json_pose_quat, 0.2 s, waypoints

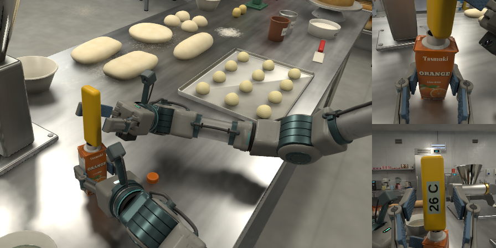R 612 -81 173, 24 87 44, 96 -26 0, 60. L 615 -70 55, 84 -50 -21, -51 -86 0, 46. Camera 292 390 558, 25 -79 -57, -92 -36 11
{"right": {"position": [0.612, -0.081, 0.173], "rotation": [0.516, -0.420, -0.320, -0.674], "gripper": 0.060}, "left": {"position": [0.615, -0.070, 0.055], "rotation": [0.167, 0.750, -0.207, 0.606], "gripper": 0.046}}

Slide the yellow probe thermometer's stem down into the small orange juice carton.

{"right": {"position": [0.606, -0.108, 0.185], "rotation": [0.518, -0.419, -0.323, -0.672], "gripper": 0.075}, "left": {"rotation": [0.165, 0.749, -0.207, 0.607], "gripper": 0.081}}
